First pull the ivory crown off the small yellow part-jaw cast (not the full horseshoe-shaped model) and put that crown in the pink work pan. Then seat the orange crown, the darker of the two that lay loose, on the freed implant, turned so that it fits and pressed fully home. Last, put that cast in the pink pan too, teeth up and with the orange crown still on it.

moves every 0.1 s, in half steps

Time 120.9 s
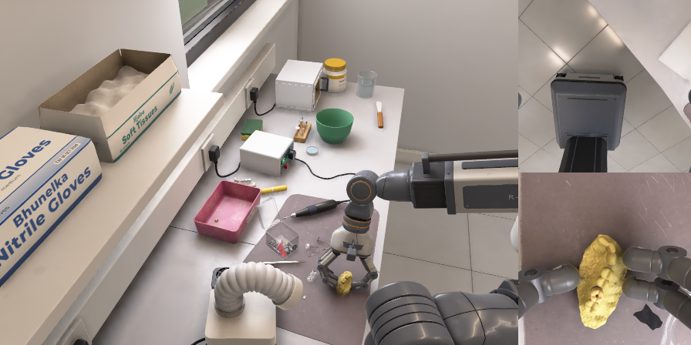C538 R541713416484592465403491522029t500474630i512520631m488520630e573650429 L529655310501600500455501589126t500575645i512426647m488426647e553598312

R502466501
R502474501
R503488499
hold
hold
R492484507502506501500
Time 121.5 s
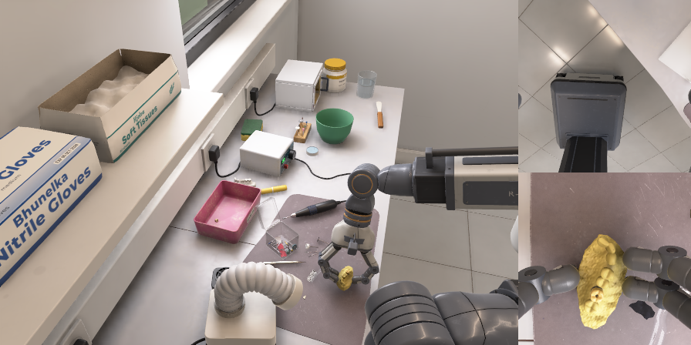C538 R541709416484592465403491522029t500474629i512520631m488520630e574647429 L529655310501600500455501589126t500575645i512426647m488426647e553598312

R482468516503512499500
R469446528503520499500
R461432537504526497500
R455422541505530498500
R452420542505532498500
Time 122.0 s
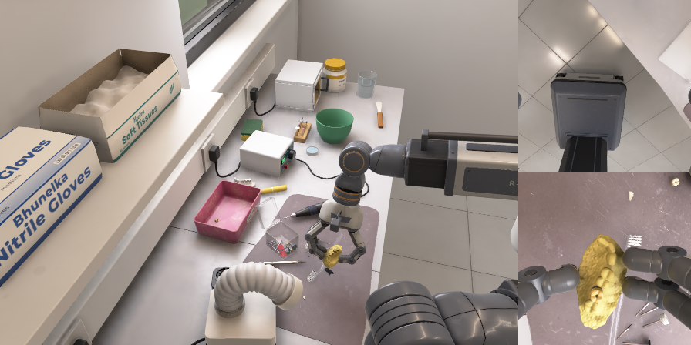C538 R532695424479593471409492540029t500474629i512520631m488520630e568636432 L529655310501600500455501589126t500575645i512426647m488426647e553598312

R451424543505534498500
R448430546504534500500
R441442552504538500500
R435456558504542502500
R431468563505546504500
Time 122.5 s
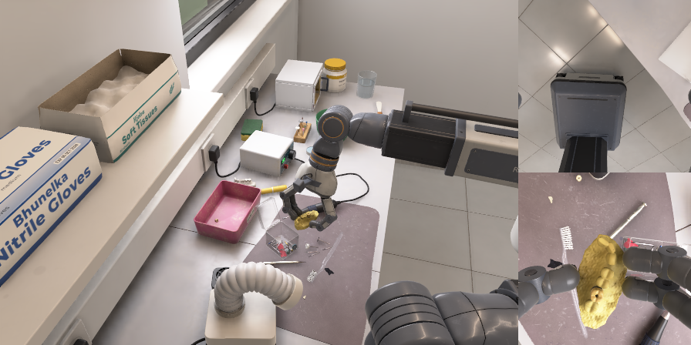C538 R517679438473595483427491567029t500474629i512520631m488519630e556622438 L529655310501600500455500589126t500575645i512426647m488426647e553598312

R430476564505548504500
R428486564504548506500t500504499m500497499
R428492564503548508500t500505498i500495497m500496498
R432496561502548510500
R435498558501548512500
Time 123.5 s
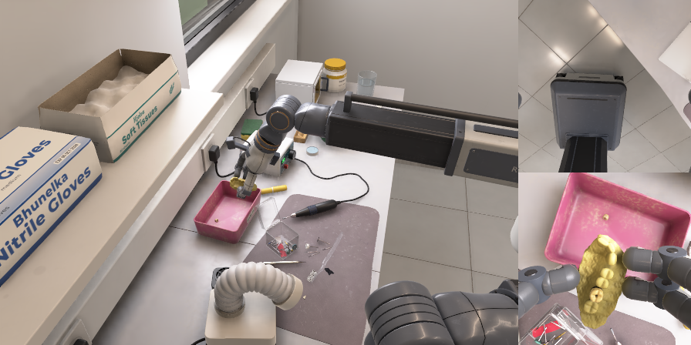C538 R481678469456588515508487599029t500474629i512520631m488519630e531624450 L529655310501600500455500589126t500575645i512426647m488426647e553598312

R451540543500524509500
R459558536500512504500
R469566529
R483570518501502503500
R494566508
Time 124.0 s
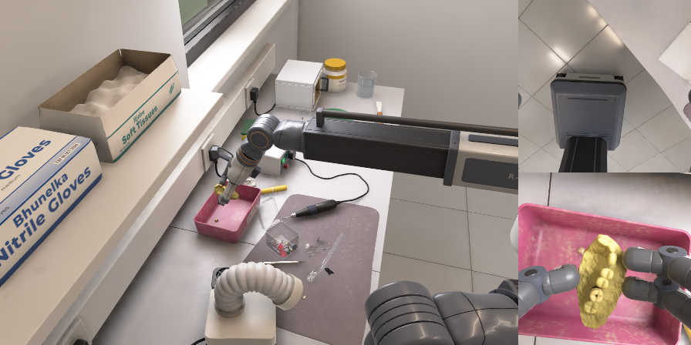C538 R471693479454587520520488597029t500474629i512520631m488519630e521639455 L528655310501600500455501589126t500575645i512426647m488426647e553598312

R502558501
R503550499t500503499i500496498m500497499
R503542499
R503534499
R503524499
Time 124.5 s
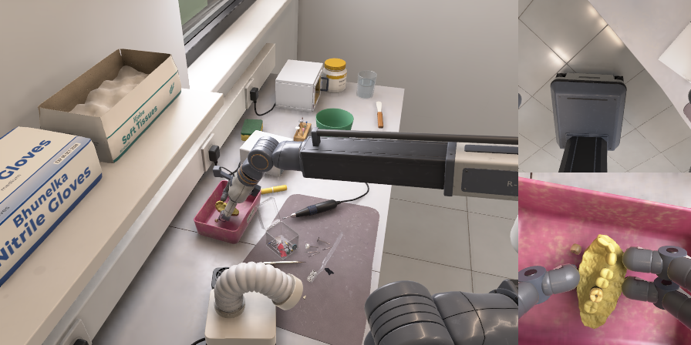C538 R470707479454586520520488597029t500474630i512520631m488519630e521651455 L528655310501600500455501589126t500575645i512426647m488426647e553598312

R503514499
hold
R503498499
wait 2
R503498499
R503502499
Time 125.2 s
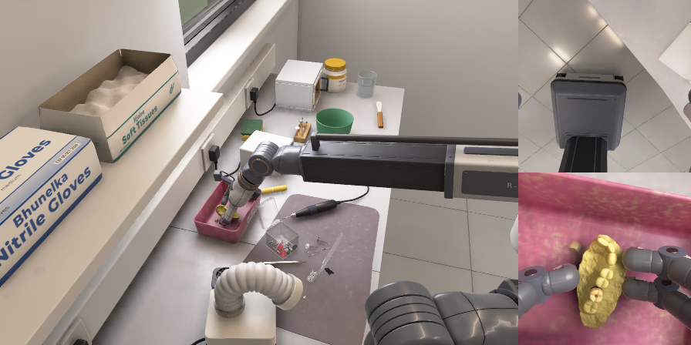C538 R471710479454586520520488597029t500474630i512520631m488519630e521653455 L528655310501600500455501589126t500575645i512426647m488426647e553598312

R503506499
R503506499
R503506499
R503506499
R503506499
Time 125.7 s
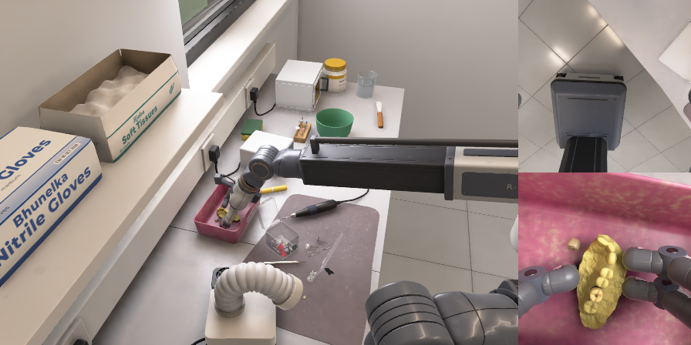C538 R471713479454586520520488597029t500474630i512520631m488519630e521655455 L529655310501600500455501589126t500575645i512426647m488426647e553598312

R503506499
R503506499t500504499i500498500m500496499
R503496499
Ri500499500
hold
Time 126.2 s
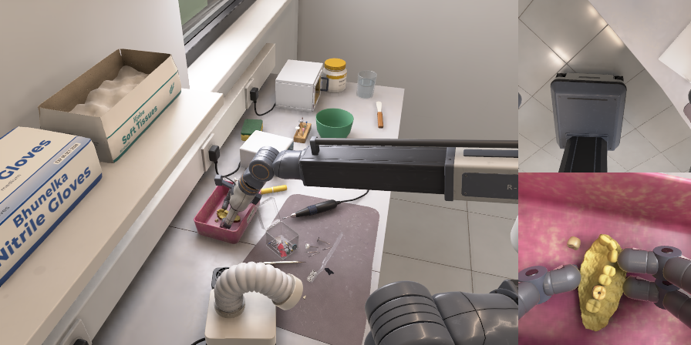C538 R471713479454586520520488597028t500474630i512517630m488521631e521656455 L529655310501600500455501589126t500575645i512426647m488426647e553598312

Rm500495498
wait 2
Rm500496499
Rt500501500m500498500
Rt500499500i500501500m500501500
Rt500498500i500502500m500502500
Rt500496500i500504500m500504500
Rt500496500i500505500m500505500
Rt500494500i500510500m500509500
Rt500497500i500509501m500508500
Rm500505500
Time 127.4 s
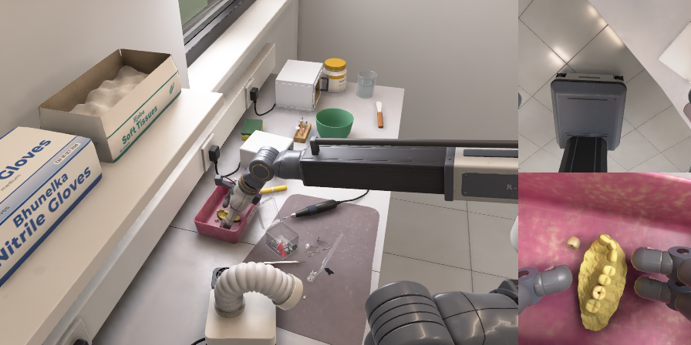C538 R471713479454586520520488597043t500469629i512527630m488530631e521656455 L529655310501600500455501589126t500575645i512426647m488426647e553598312

Rm500501500
Rt500499501m500499500
hold
Rt500500501
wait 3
R502492501
R502488501
R503480499t500501500
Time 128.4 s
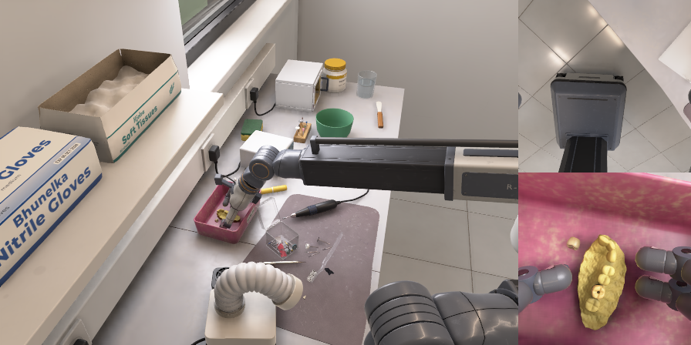C538 R471712479454586520520488597044t500468630i512529631m488529631e521655455 L528655310501600500455501589126t500575645i512426647m488426647e553598312

R501472498
R501460498
R503452499
R503438499
R502428501
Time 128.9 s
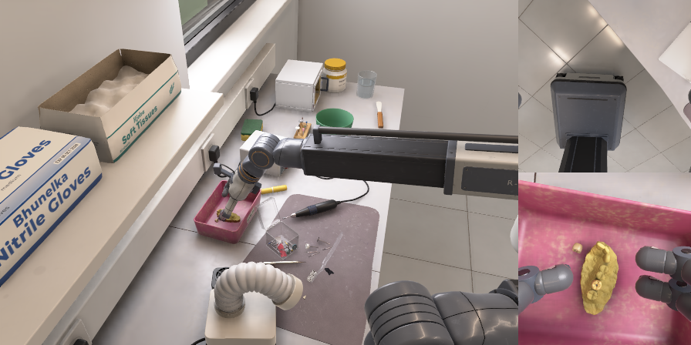C538 R471702479454586520520488597043t500469630i512529631m488529631e522646455 L528655310501600500455501589126t500575645i512426647m488426647e553598312

R504422500
R508420497
R517416492
R522416490
R519432491
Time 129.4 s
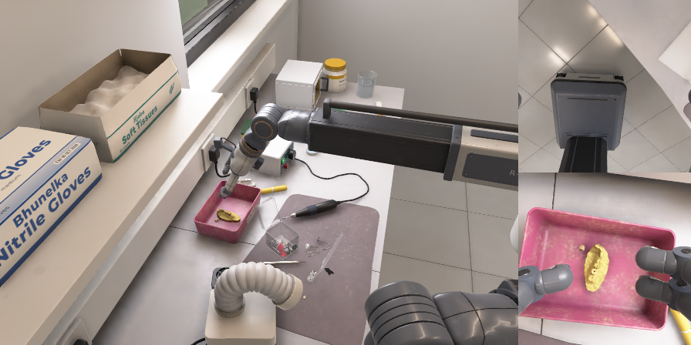C538 R474682477454586520520488597043t500469630i512529631m488529631e524629454 L529655310501600500455501589126t500575645i512426647m488426647e553598312

R514452493
R509472495
R505488498
hold
hold
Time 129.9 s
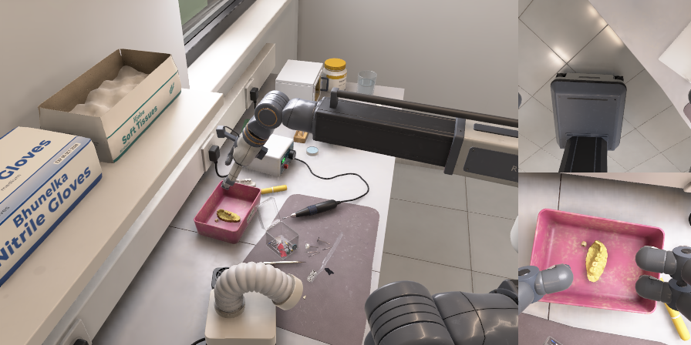C538 R475676477454586520520488597043t500469630i512529631m488529631e526624453 L529655310501600500455501589126t500575645i512426647m488426647e553598312

hold
hold
hold
hold
hold
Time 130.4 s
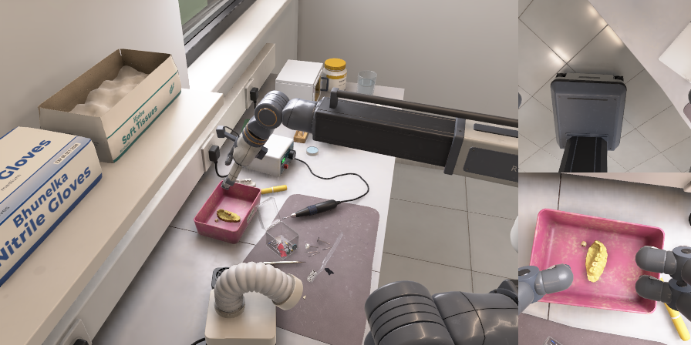C538 R475676477454586520520488597043t500469630i512529631m488529631e526624453 L529655310501600500455501589126t500575645i512426647m488426647e553598312

done
